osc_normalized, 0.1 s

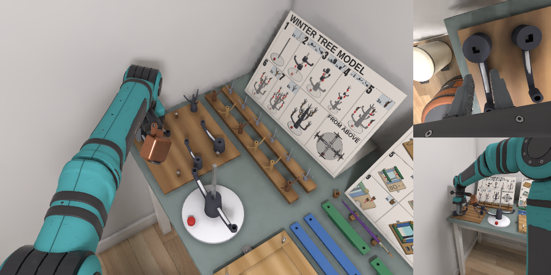R 707 -40 45, 1 13 -99, 50 -86 -11, 25. Base. Camera 66 -217 925, 58 -1 -81, -2 -100 0

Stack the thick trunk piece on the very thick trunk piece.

[0.003, 0.001, -0.033, 0.000, 0.000, 0.000, 0.55, 0.000, 0.000, 0.000]
